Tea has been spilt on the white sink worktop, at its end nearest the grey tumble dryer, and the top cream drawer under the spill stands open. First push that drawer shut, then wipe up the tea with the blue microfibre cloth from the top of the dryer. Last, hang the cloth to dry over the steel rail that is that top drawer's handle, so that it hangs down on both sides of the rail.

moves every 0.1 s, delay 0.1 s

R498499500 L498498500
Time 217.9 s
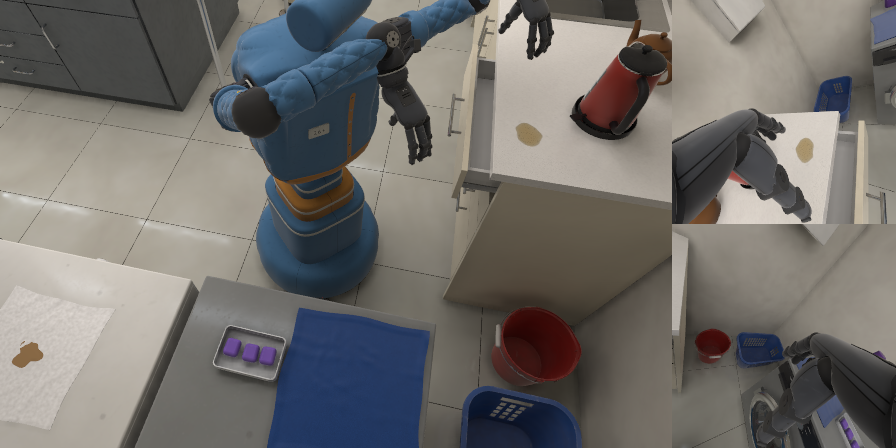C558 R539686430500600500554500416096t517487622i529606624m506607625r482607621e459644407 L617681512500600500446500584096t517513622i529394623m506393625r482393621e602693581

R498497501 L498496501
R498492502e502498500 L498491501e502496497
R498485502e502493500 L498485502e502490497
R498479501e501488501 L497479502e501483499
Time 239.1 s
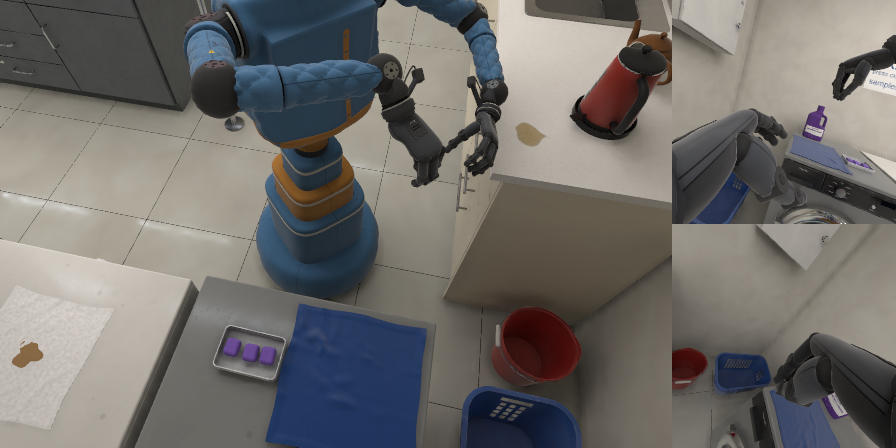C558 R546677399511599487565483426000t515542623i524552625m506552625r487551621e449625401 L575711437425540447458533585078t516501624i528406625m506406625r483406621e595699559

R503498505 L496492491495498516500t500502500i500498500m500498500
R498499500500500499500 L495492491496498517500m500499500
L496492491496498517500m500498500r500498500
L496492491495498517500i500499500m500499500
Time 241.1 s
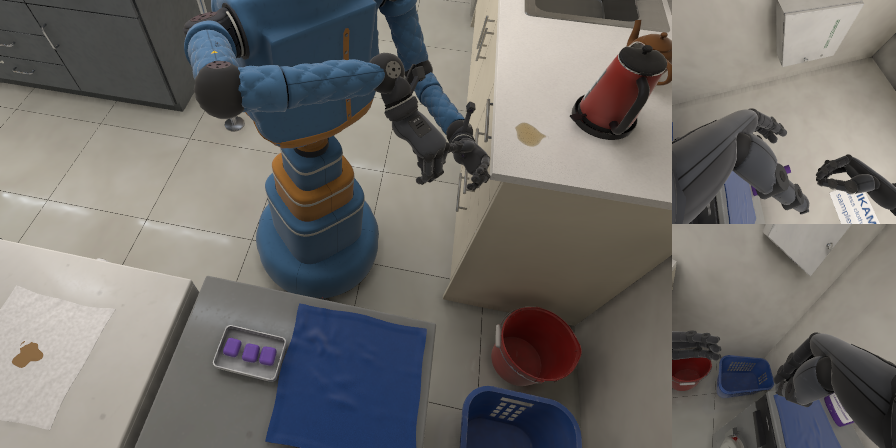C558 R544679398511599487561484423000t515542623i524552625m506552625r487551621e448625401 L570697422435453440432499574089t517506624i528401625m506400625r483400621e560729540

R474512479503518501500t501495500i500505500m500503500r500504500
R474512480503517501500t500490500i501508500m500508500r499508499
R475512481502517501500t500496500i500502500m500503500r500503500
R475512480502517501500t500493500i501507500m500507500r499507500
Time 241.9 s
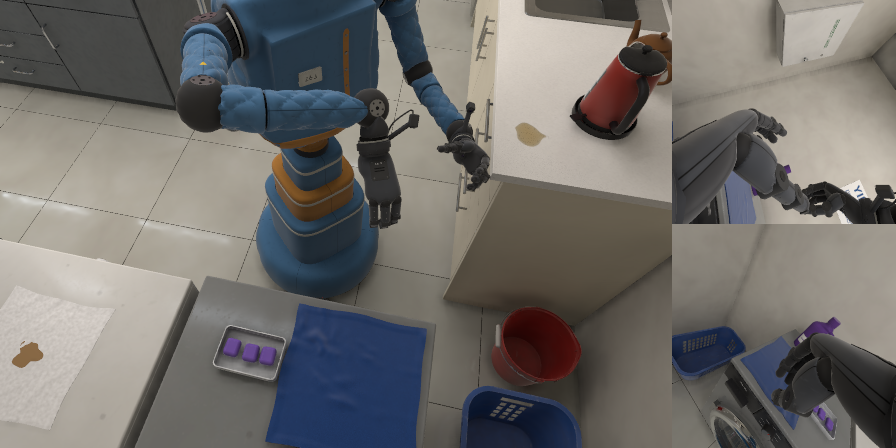C558 R522691379504600492512492401020t517529623i525565625m506565625r486565621e440630397 L570697421435454440432499574089t517506624i528401625m506400625r483400621e560729540

R474512480503517501500t500499500i500501500m500502500r500501500
R475513480503518501500t500493500i501506500m500506500r499506500
R475514480502518501500t500499500i500500499m500501500r500501500
R476515480502517500500t500494500i501505500m500505500r499506500
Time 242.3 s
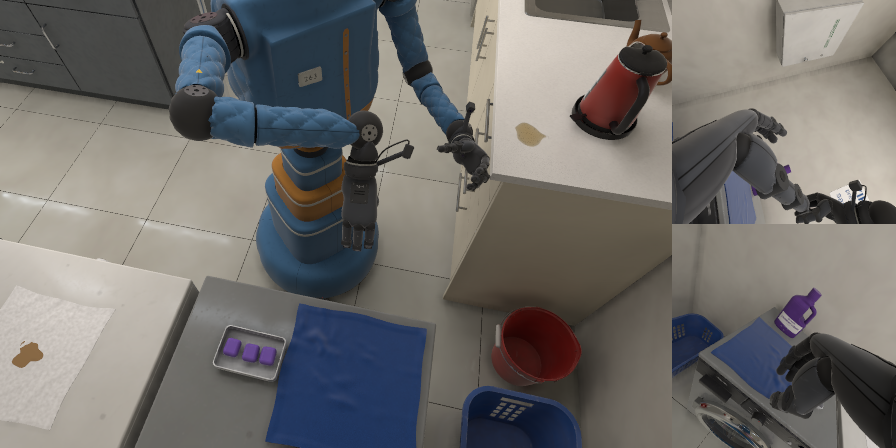C558 R511697370501600496485496401029t517524624i526570625m506570625r485570621e437633396 L570697421435454440432499574089t517506624i528401625m506400625r483400621e560729540

R476518481501517499500t500499500i500501500m500501500r500501500
R477521482500517499500t500494500i501507500m500506500r499506500
R478523483500517499500t500499500i500501500m500501500r500501500
R479525482500517499500t500494500i501506500m500506500r499506500
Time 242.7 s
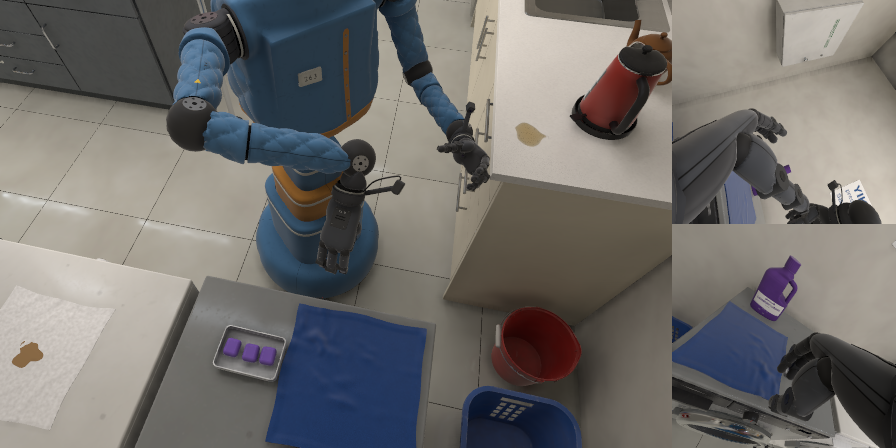C558 R500707360502600498457499410038t517520624i526574625m506574625r485575621e434640394 L570697421435454440432499574089t517506624i528401625m506400625r483400621e560729540

R479528483499517498500t500499500i500501500m500501500r500501500
R480531484498517498500t500493500i501506500m500506500r499506500
R481533484498517498500t500498500i500501500m500501500r500501500
R482533484498517497500t500493500i501506500m500506500r499506500
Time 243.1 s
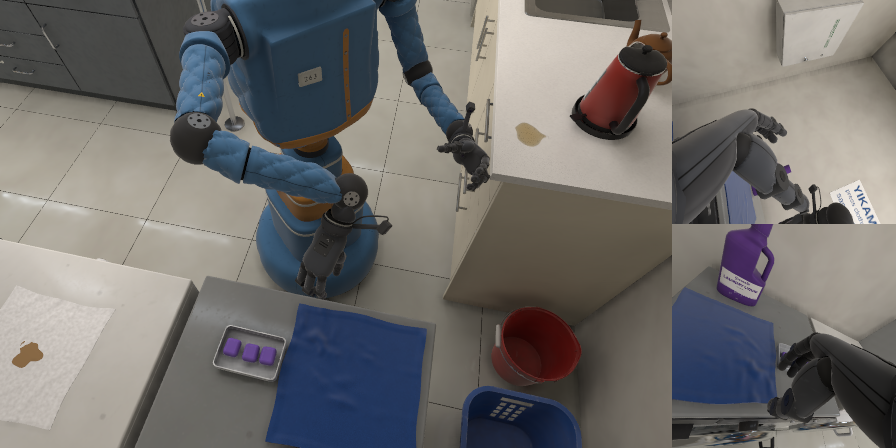C558 R491721352504600496435499424047t517515624i526579625m506579625r485579621e434649393 L570697421435454440432499574089t517506624i528401625m506400625r483400621e560729540

R481534485497517497500t500499500i500501500m500501500r500501500
R481534485497517497500t500494500i501506500m500506500r499506500
R483532486497516498500t500490500i501510500m500510500r499510500
R489519492498510499500t500488500i501512500m500512500r499512500
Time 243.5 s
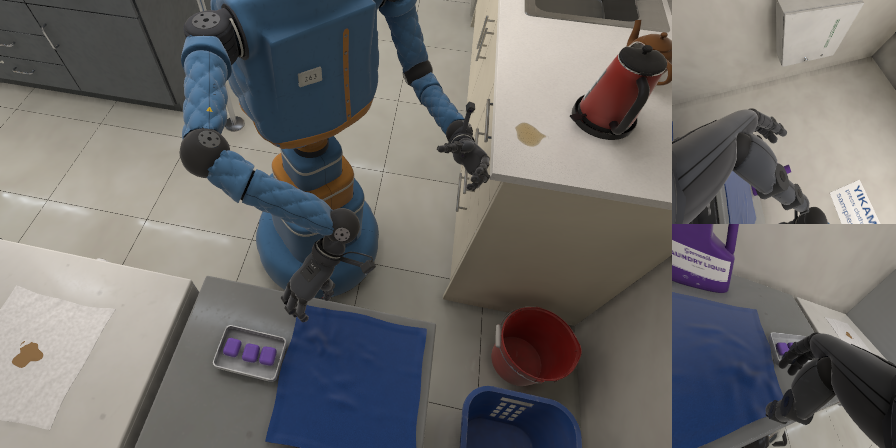C558 R483737345506599491417500444059t517509624i527585625m506585625r484585621e436659393 L570697421435454440432499574089t517506624i528401625m506400625r483400621e560729540

hold
R500498501
hold
R500501501
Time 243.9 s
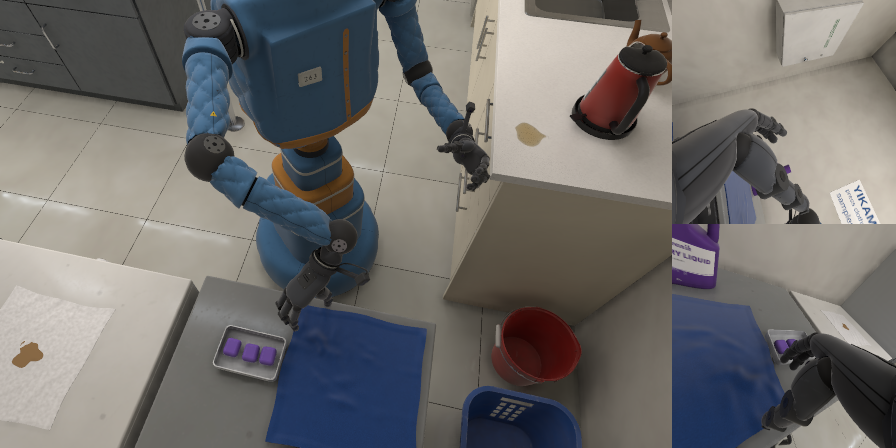C558 R483738344506599490416500446076t516501624i528593625m506593625r483593621e436660394 L570697421435454440432499574089t517506624i528401625m506400625r483400621e560729540

R499512501
R499523501
R500525501
R500522501
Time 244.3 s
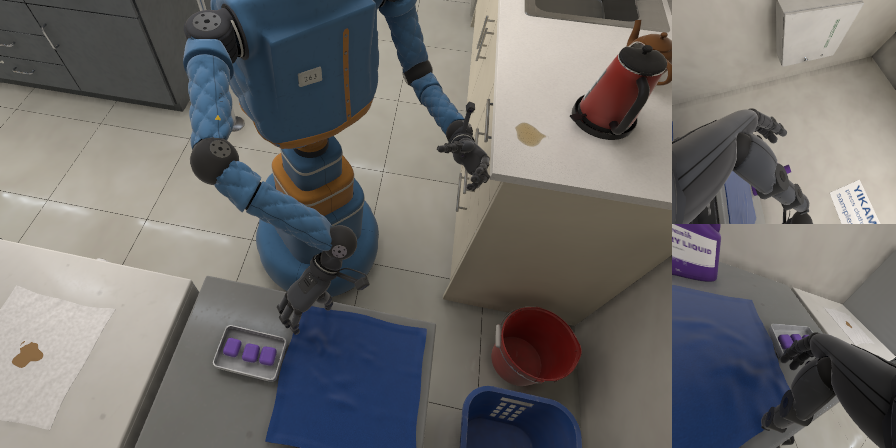C558 R483747344506599490416499446076t516500624i528593625m506593625r483593621e438665394 L570697421435454440432499574089t517506624i528401625m506400625r483400621e560729540

R500517501
R499512501
R499506502
Rt500502500i500498500m500499500r500495500
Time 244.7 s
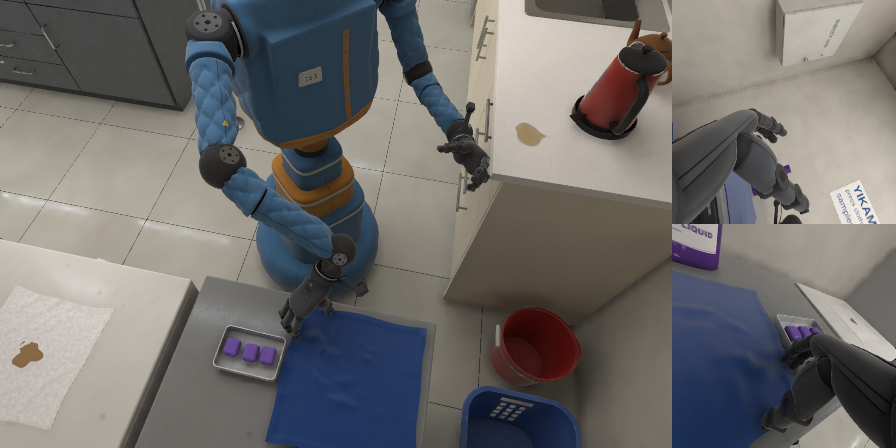C558 R483752344506599490416499446076t516500624i528593625m506593625r483593621e440668395 L570697421435454440432499574089t517506624i528401625m506400625r483400621e560729540

R499502501t501511501i500493501m500496500
Rt501524500i499486501m500493500r500495500
Rt502534497i499482499m500489499r500497500
Rt502529495i499484498m500489499r500496500
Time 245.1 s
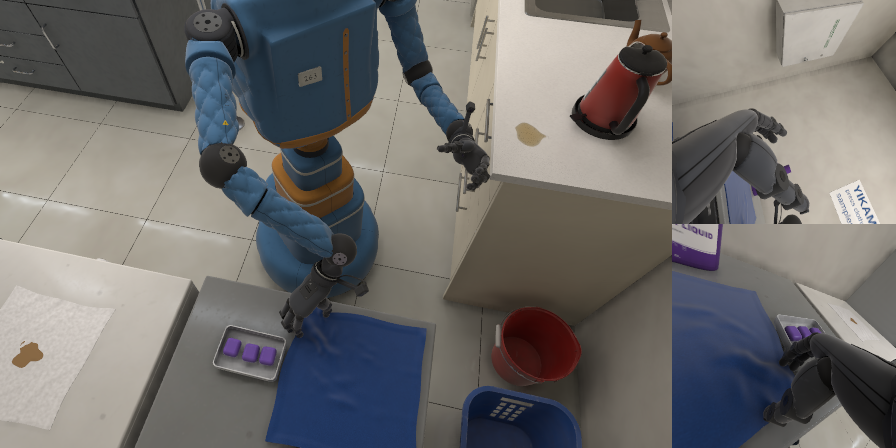C558 R483752344506599490416499446048t518519624i527580626m506587624r484588621e440668395 L570697422435454440432499574089t517506624i528401625m506400625r483400621e560729540

Rt502528491i498480496m500482498r501492500
Rt501519493i499482496m500482499r501487500
Rt501513495i499485497m500484499r501484500
Rt501509497i499488497m500489499r501484500
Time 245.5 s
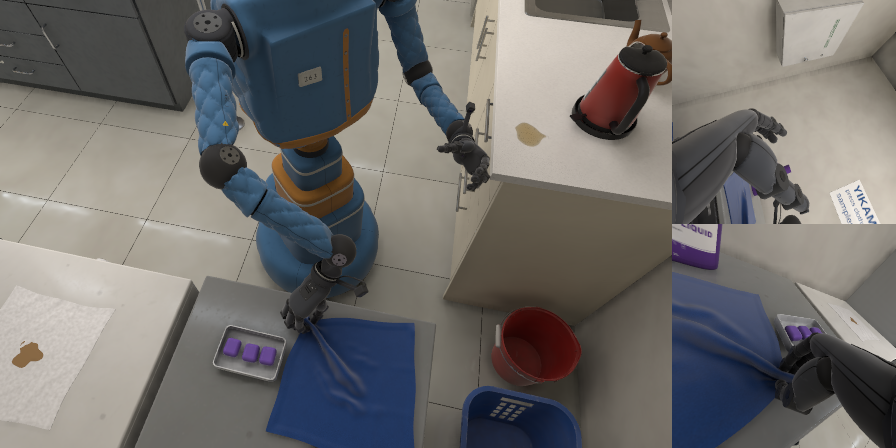C558 R482753343506599490416499446007t519543618i525564623m506569622r485578621e440669395 L570697421435454440432499574089t517506624i528401625m506400625r483400621e560729540

Rt501511496i499487497m500492499r501487500
Rt501513495i499487496m500493499r501491500
Rt501514494i499486495m500492498r501494500
Ri499485495m500492498r500496500
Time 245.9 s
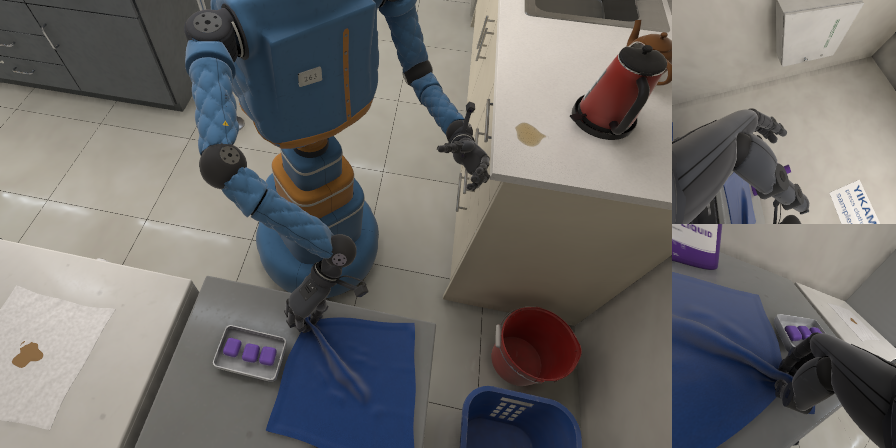C558 R482753344506599490416499446003t519543619i525562623m506563623r486562621e440669395 L570697421435454440432499574089t517506624i528401625m506400625r483400621e560729540

Rt501514494r500497500
Rt500511496i499487496m500493499r500497500
Rt501513495i499486495m500492498
Rt501517493i499484494m500491498r500498500
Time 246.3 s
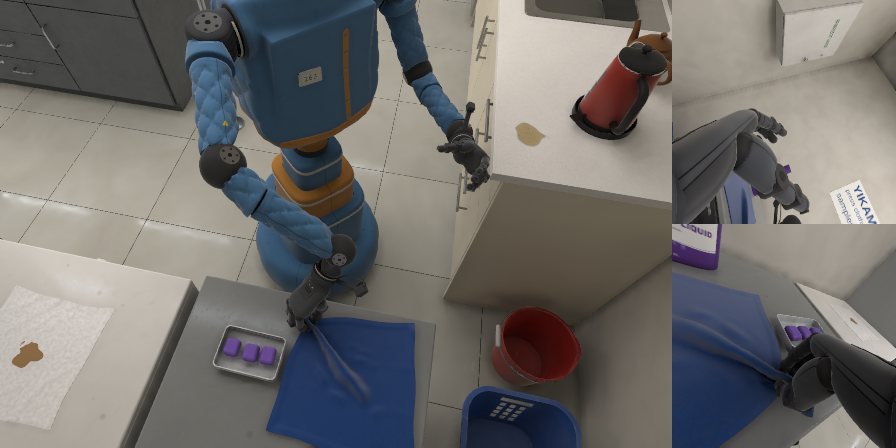C558 R482753343506599489416499446003t519542620i525561624m506562624r486558621e440669395 L570697421435454440432499574089t517506624i528401625m506400625r483400621e560729540

Rt501518492i499483494m500490497r500498500
Rt501519492
Ri499482493r500498499
Rt502520491m500490496
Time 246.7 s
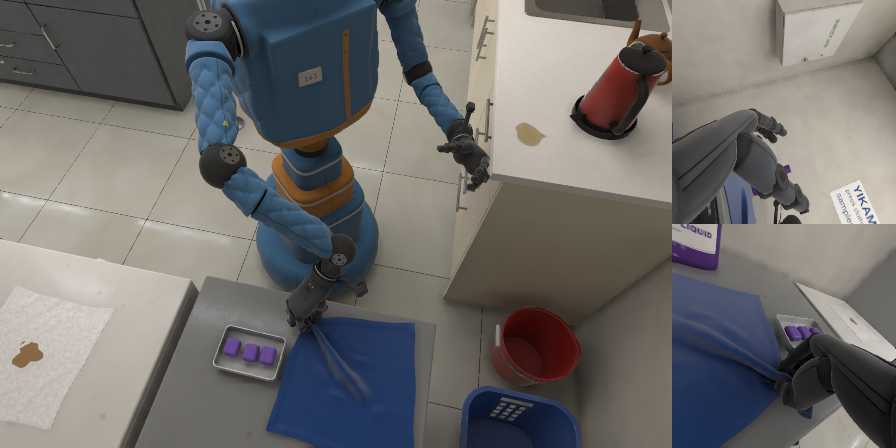C558 R482753343506599489416499446002t519543620i525561624m506561624r487556621e440669395 L570697421435454440432499574089t517506624i528401625m506400625r483400621e560729540

Ri498481493r500498500
hold
R501497502m500489496
R502485500t502521490r500499500
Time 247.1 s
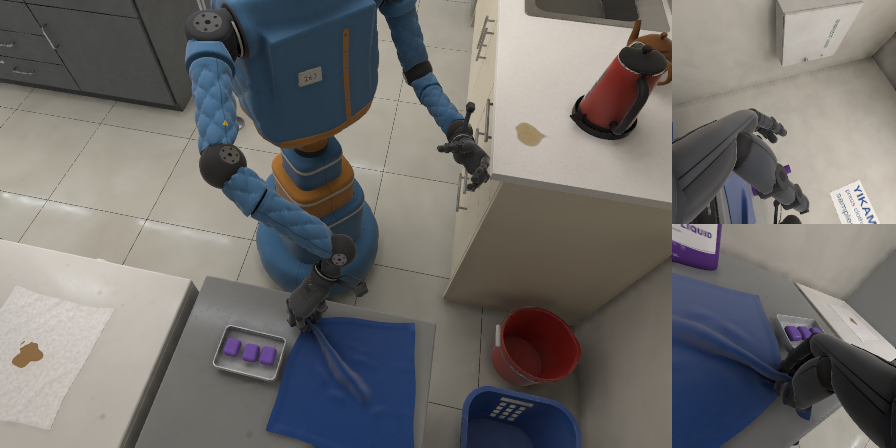C558 R483752344506599490416499446002t519542620i525560625m506561624r487555621e440668395 L570697421435454440432499574089t517506624i528401625m506400625r483400621e560729540

R502472498i498481492m500488496
R502465498i498480492r500499500
R501465500500499500500t502522490r500499500
R503465502501496500500r500498500
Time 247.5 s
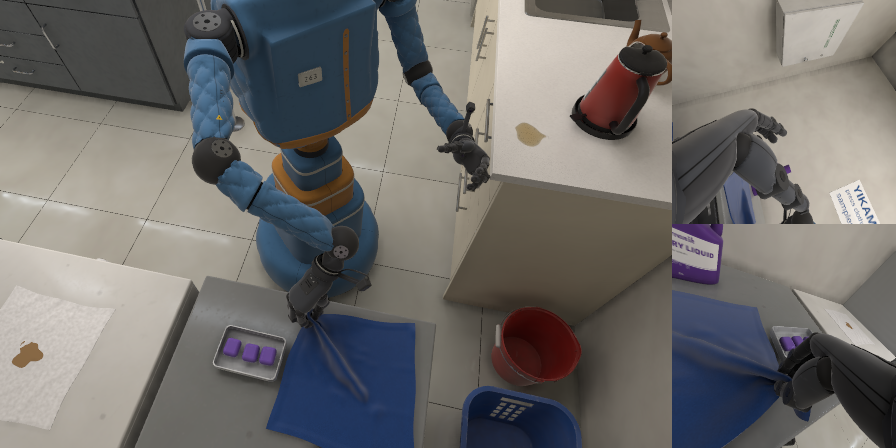C558 R484741343506599490416500446002t519542621i525560625m506560625r487554621e438663394 L570697421435454440432499574089t517506624i528401625m506400625r483400621e560729540

R505464504501493501500t502523489m500488495
R507462507501490501500i498479492e493475499
R508461510501487501500
R509460512501485502500
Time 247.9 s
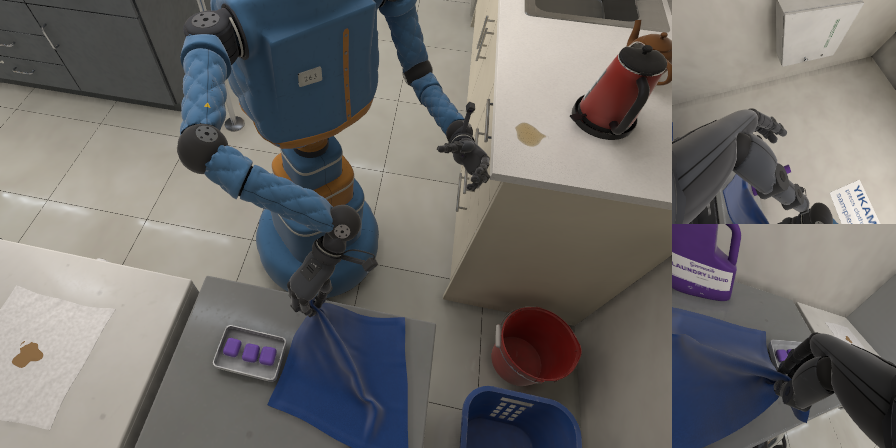C558 R486725345506599492424500435001t519542621i525560625m506559625r487552621e434653393 L570697421435454440432499574089t517506624i528401625m506400625r483400621e560729540

R510461514502484503500t502524489i498479491m500488495r500499500
R510460514502483503500
R510460514502483502500
R511460514502483502500t501524488i498478491m500488495r500499499
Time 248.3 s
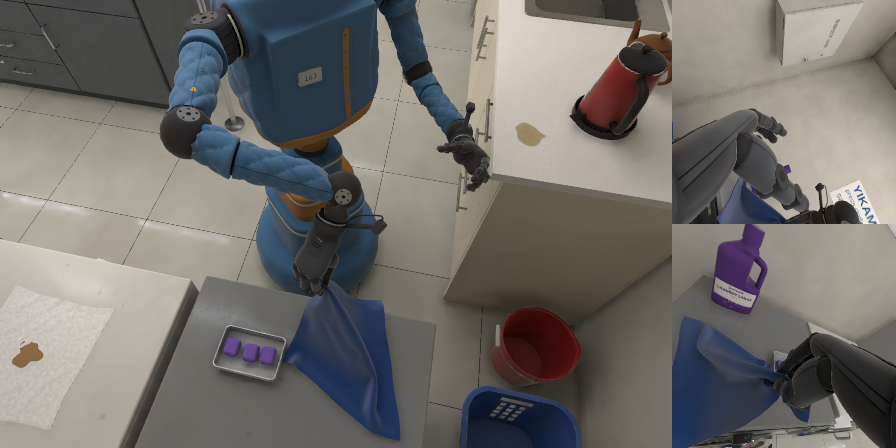C558 R491708350504600495442498418000t520542621i525560626m506558625r487552621e430643393 L570697421435454440432499574089t517506624i528401625m506400625r483400621e560729540

R511461515501483502500
R513464516501483502500r500499500
R515467517501483502500t501525488r500499500
R517472518500483501500
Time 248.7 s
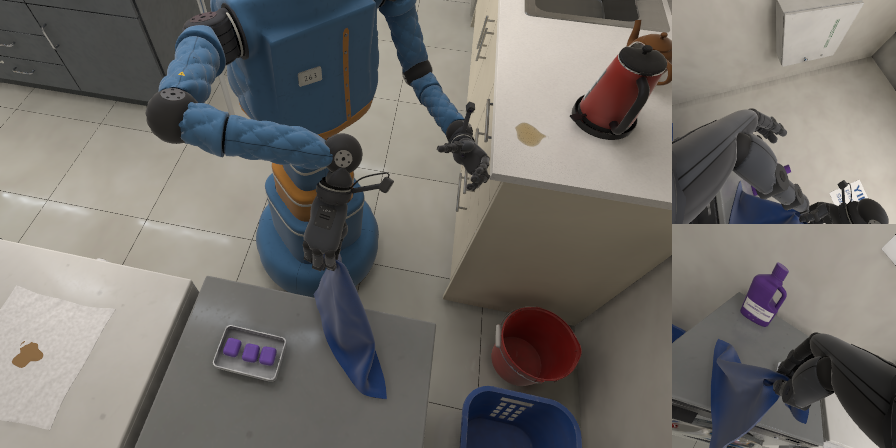C558 R496692357502600498465499406000t520542621i525560626m506557626r487551621e427634395 L570697421435454440432499574089t517506624i528401625m506400625r483400621e560729540

R520476520499483501500
R522480522499483501500i498477490m500488494
R524484523499482500500
R526488524498482499500
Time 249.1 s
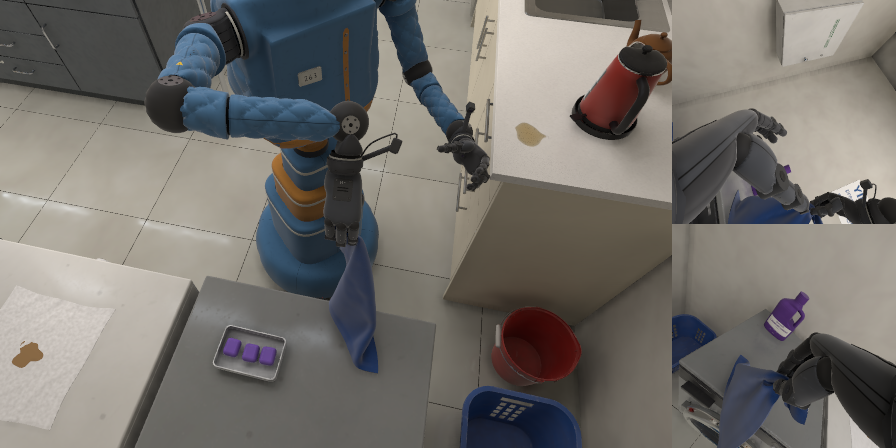C558 R505683365501600497491497400000t520543622i525560626m506557626r487550621e428629396 L570697421435454440432499574089t517506624i528401625m506400625r483400621e560729540

R527492525497483499500
R529494526497483499500
R530495526497483499500r500499500e515495503
R529496526497483499500
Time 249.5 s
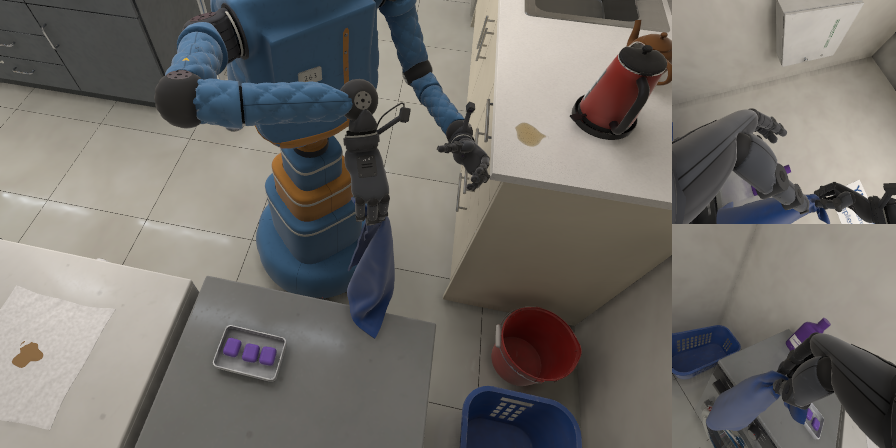C558 R518680376503600493517493402000t521543622i525560626m506557625r487550621e432627397 L570697421435454440432499574089t517506624i528401625m506400625r483400621e560729540

R529495527497483499500
R529495527497483499500
R529496526497483499500
R530496526497483498500
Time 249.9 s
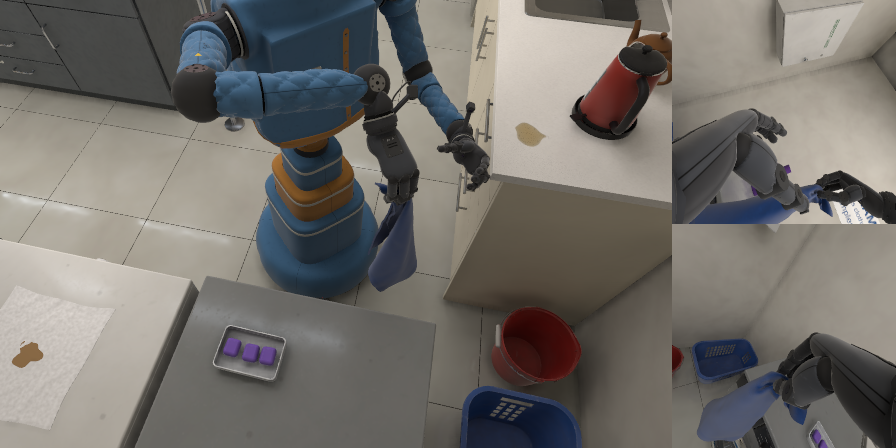C558 R533678389506599489545488412000t521543622i525560626m506556625r487549621e441625399 L570697421435454440432499574089t517506624i528401625m506400625r483400621e560729540

R530496526497483498500
R529495526497483499500
R525496523498485499500
R513497513499491499500
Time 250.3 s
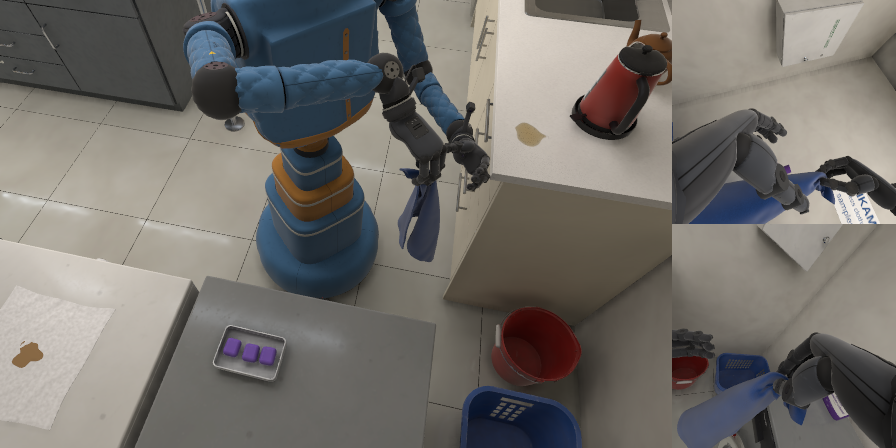C558 R545677399510599487563484424000t521543621i525560626m506556625r487549621e447625401 L570697421435454440432499574089t517506624i528401625m506400625r483400621e560729540

R502498504
hold
hold
hold
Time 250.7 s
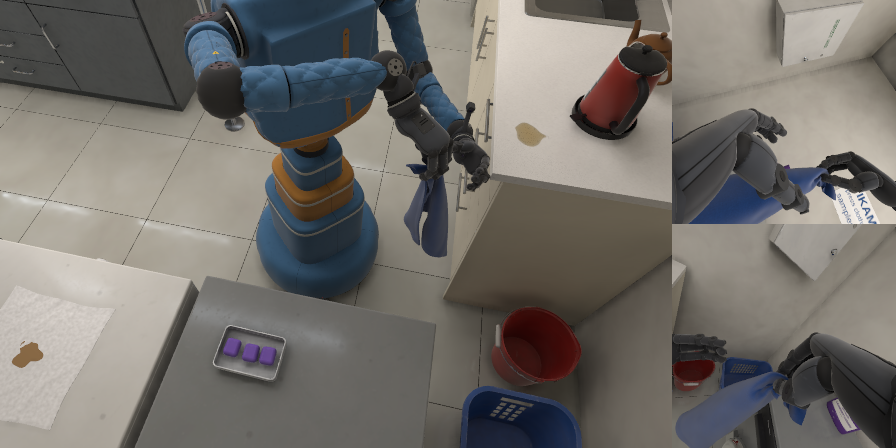C558 R547677401512599488567483428000t521543621i525560626m506556625r487549621e449626401 L570697421435454440432499574089t517506624i528401625m506400625r483400621e560729540

hold
hold
hold
hold
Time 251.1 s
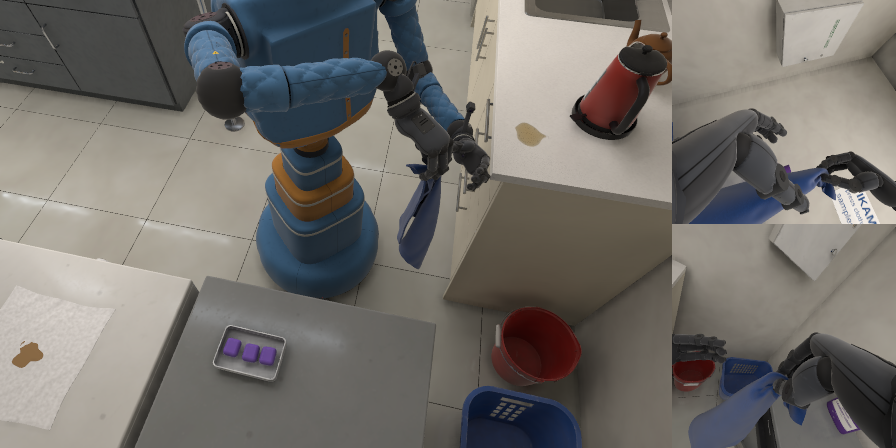C558 R547677401512599488567483428000t521543621i525560626m506556625r487549621e449626401 L570697421435454440432499574089t517506624i528401625m506400625r483400621e560729540

hold
hold
hold
hold
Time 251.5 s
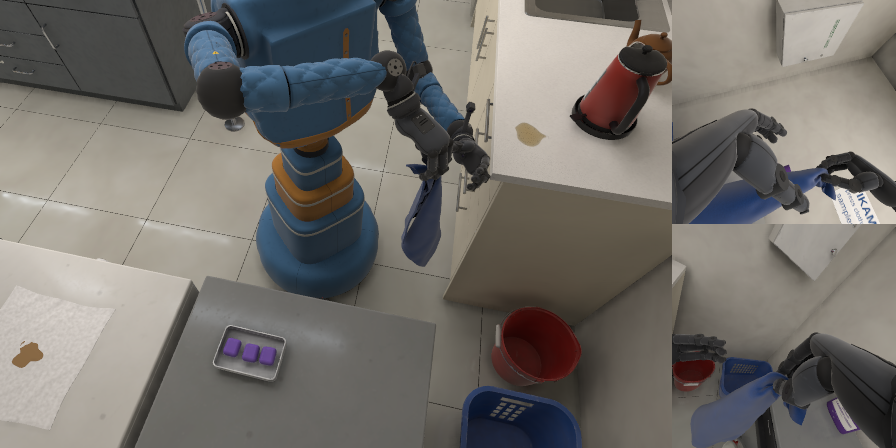C558 R547677401512599488567483427000t521543621i525560626m506556625r487549621e449626401 L570697421435454440432499574089t517506624i528401625m506400625r483400621e560729540

hold
hold
hold
hold
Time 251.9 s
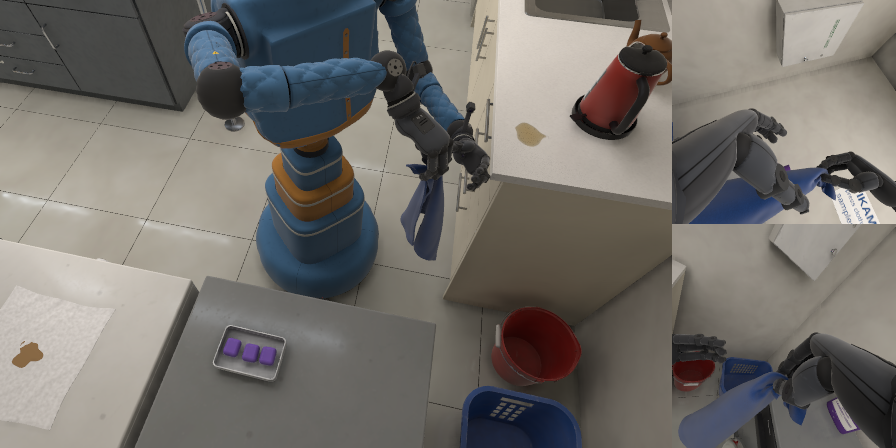C558 R547677400512599488567483427000t521543621i525560626m506556625r487549621e449626401 L570697421435454440432499574089t517506624i528401625m506400625r483400621e560729540

hold
hold
hold
hold
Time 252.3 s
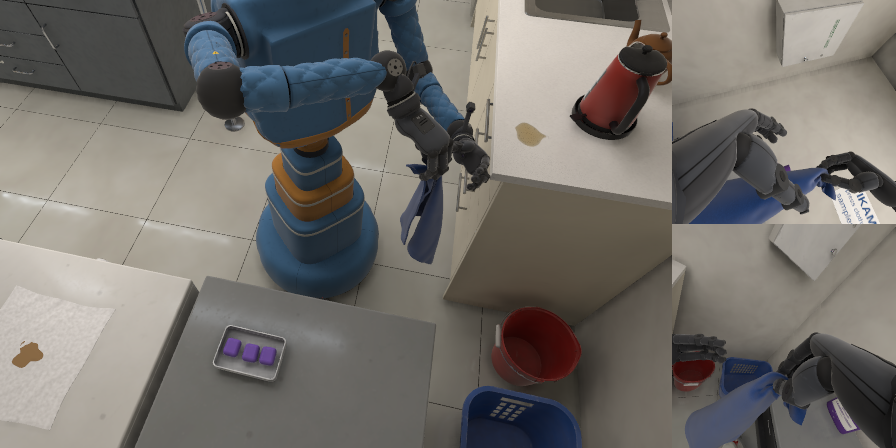C558 R547677400512599488567483427000t521543621i525560626m506556625r487549621e449626401 L570697421435454440432499574089t517506624i528401625m506400625r483400621e560729540

hold
hold
hold
hold
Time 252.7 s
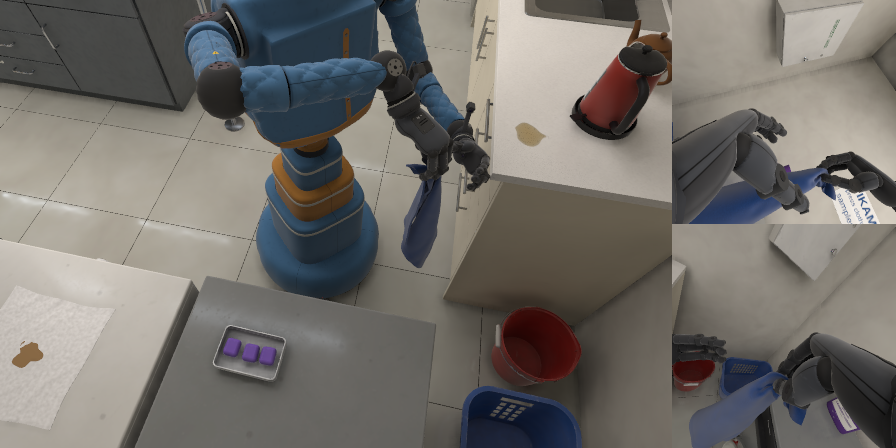C558 R547677401512599488567483427000t521543621i525560626m506556625r487549621e449626401 L570697421435454440432499574089t517506624i528401625m506400625r483400621e560729540

hold
hold
hold
hold
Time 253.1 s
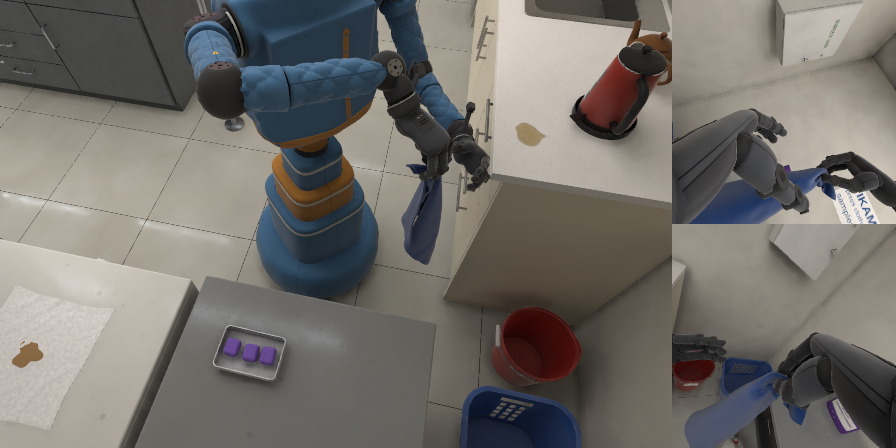C558 R547677401512599488567483427000t521543621i525560626m506556625r487549621e449626401 L570697421435454440432499574089t517506624i528401625m506400625r483400621e560729540

hold
hold
hold
hold
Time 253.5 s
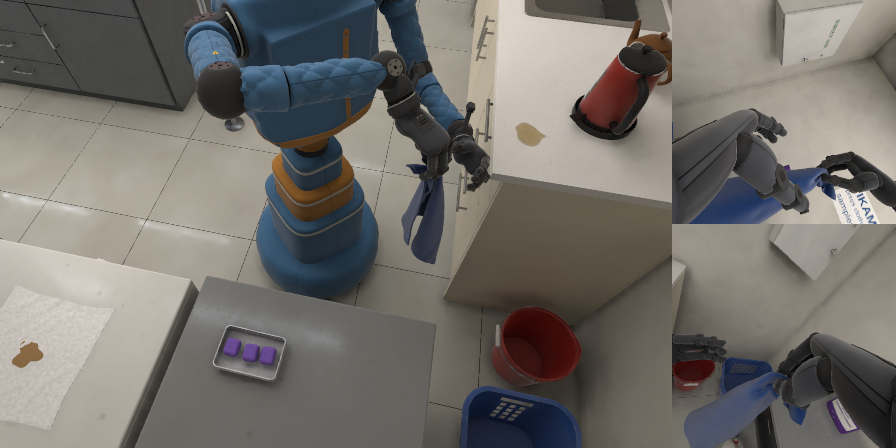C558 R547677401512599488567483427000t521543621i525560626m506556625r487549621e449626401 L570697421435454440432499574089t517506624i528401625m506400625r483400621e560729540

hold
hold
hold
hold
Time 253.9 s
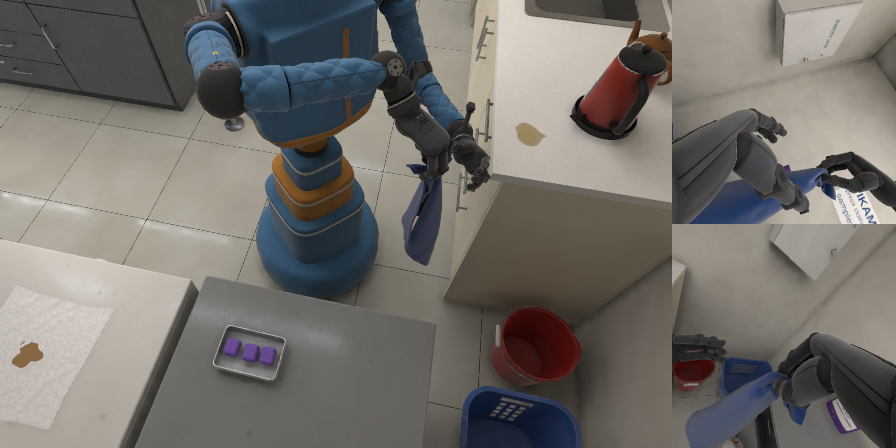C558 R547677401512599488567483427000t521543621i525560626m506556625r487549621e449626401 L570697421435454440432499574089t517506624i528401625m506400625r483400621e560729540

hold
hold
hold
hold
